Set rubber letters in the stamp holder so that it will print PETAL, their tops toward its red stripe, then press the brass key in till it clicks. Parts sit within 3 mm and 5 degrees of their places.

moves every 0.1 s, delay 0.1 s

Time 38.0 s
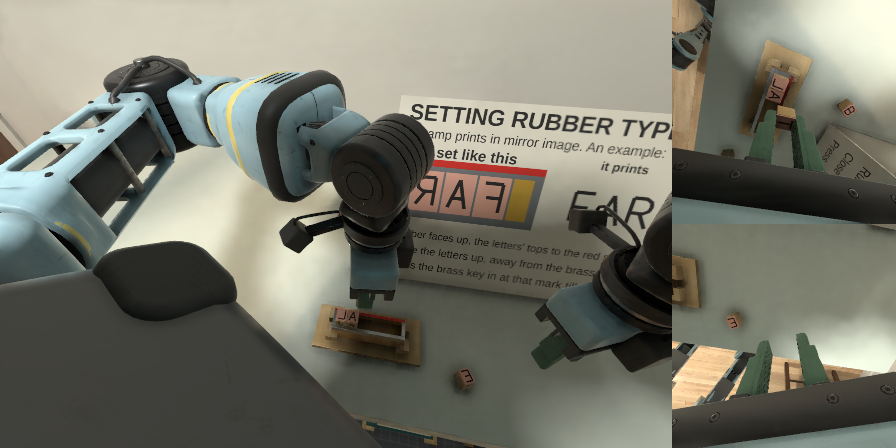C546 R565590285500600500598500522029e609547222 L512594304499600500512500599019e448544346 E542546

L505518489500507499500
L502514496
L500508499500501500500
L500503500
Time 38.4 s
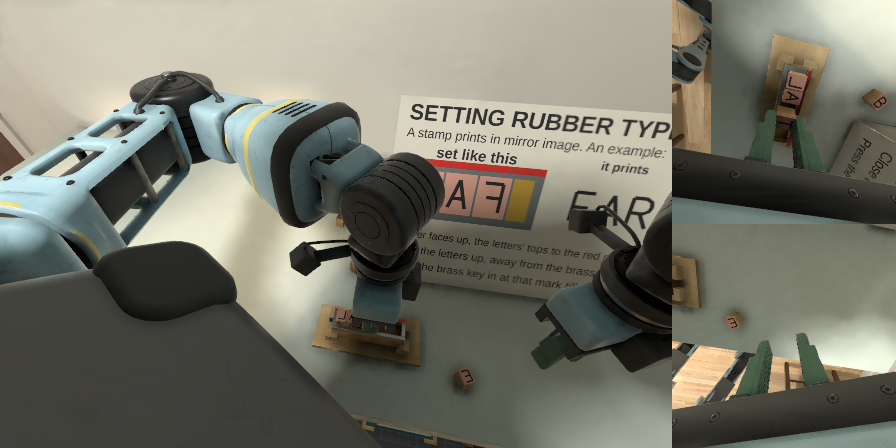C546 R565590285500600500598500522029e609547222 L513600301500600500519500598019e450547345 E542546

hold
hold
L500501502
L499502503500499500500
L499503503
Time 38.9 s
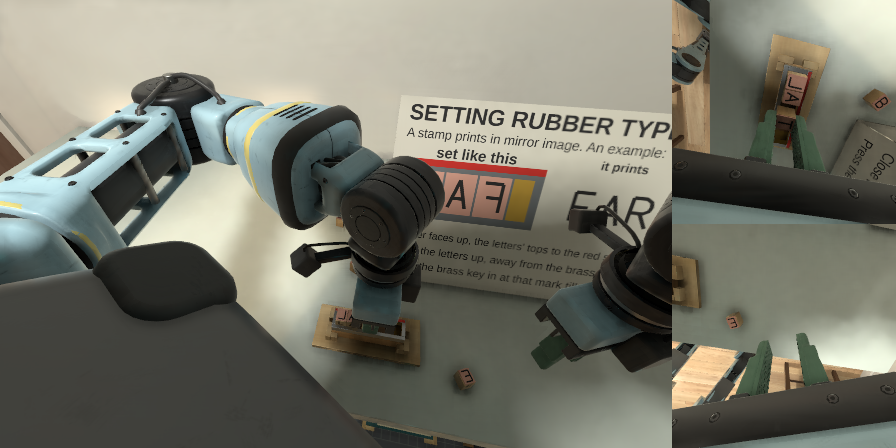C546 R565590285500600500598500522029e609547222 L513600301500600500519500598019e450547345 E542546

L500503502
L500505501
L499506500
L498506500
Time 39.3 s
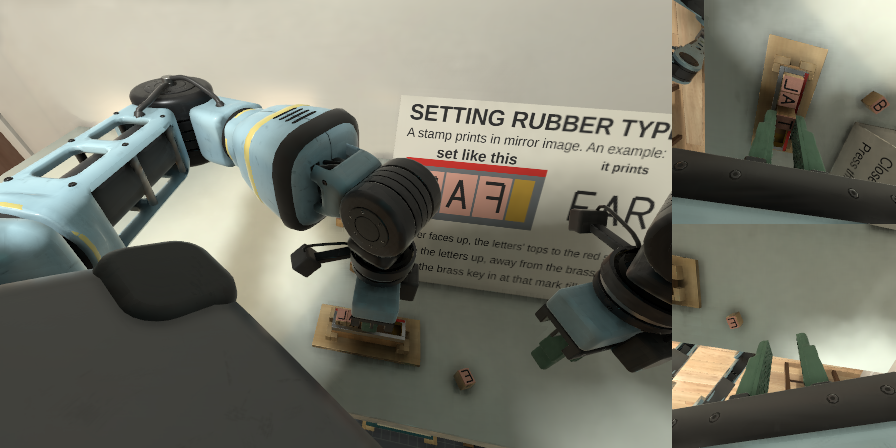C546 R565590285500600500598500522029e609547222 L513602302500600500518500598019e449549345 E542546

L498505500
L497503500
hold
L498501501
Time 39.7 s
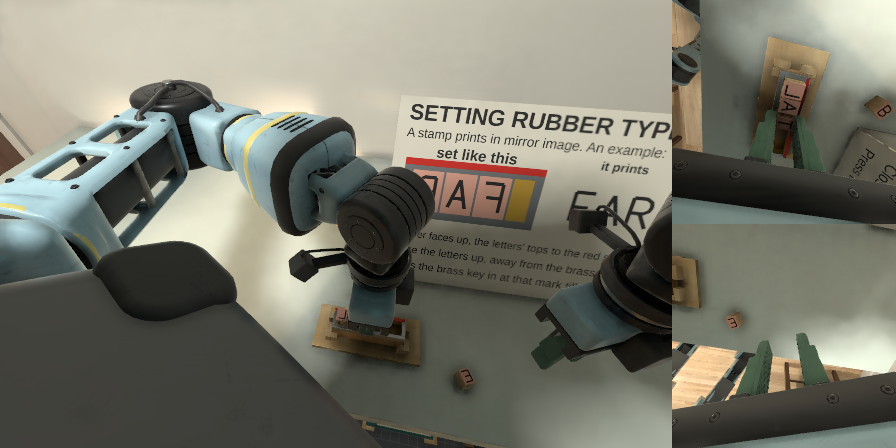C546 R565590285500600500598500522029e609547222 L512604302500600500518500598019e448549345 E542546

hold
hold
L500500500
L500500500500500500514
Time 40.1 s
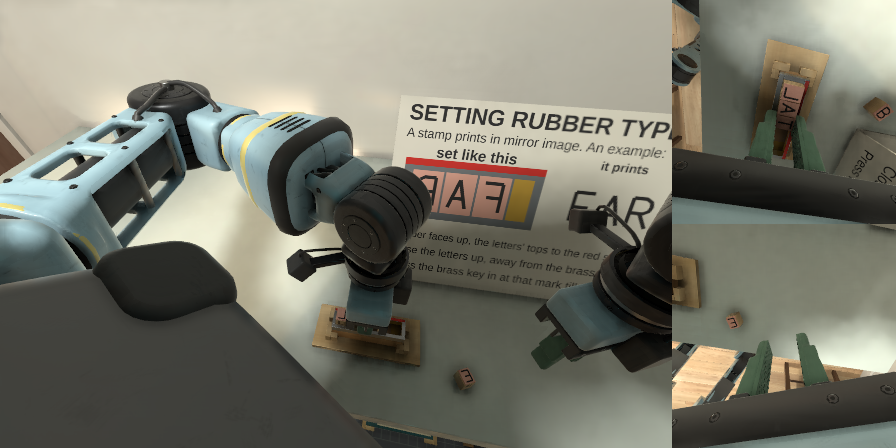C546 R565590285500600500598500522029e609547222 L512604302500600500518500598019e448549345 E542546

L500500500500500500510
hold
hold
hold
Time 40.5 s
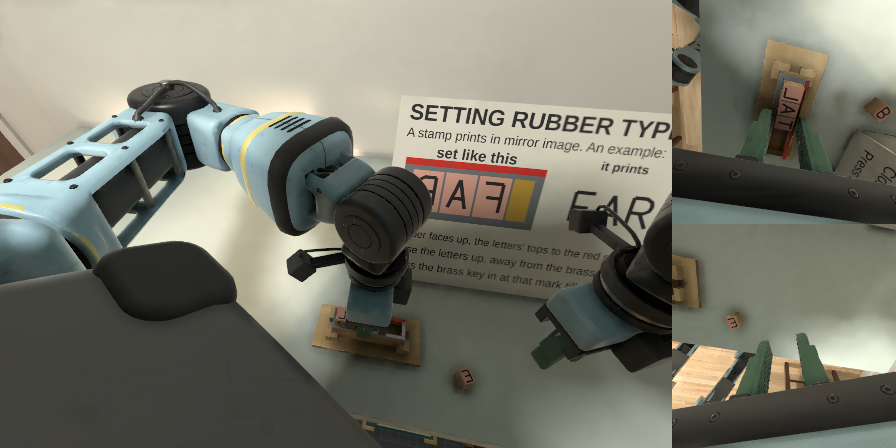C546 R565590285500600500598500522029e609547222 L512604302500600500518500598029e448549345 E542546

hold
R508498488 L501487500500500500509
R517497474 L505474498
R526496459 L518475491500499500500
R531496450 L532484484500496500500e539489496
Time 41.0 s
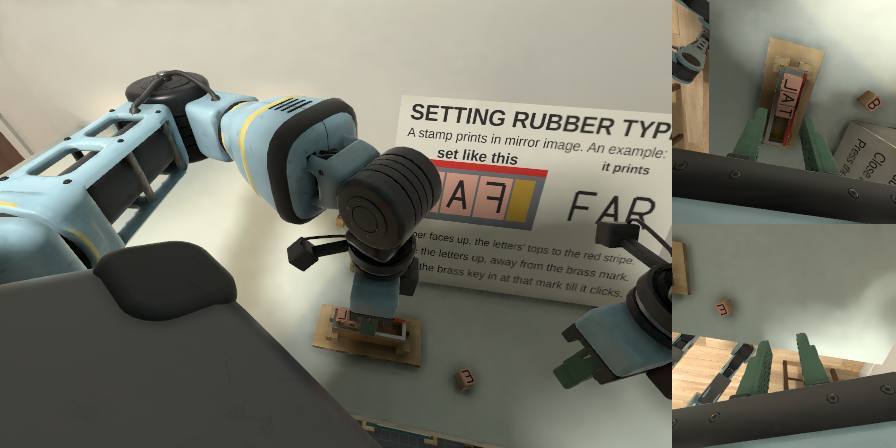C546 R570589277500600500598500522029e612547217 L513597302500600500518500598038e449547345 E542546

R534496448 L545496479500490500500e552494491
R535496448 L553506475500485500500e558501486
R534496448 L553512474500483500500
R534495448 L547513476500482500500
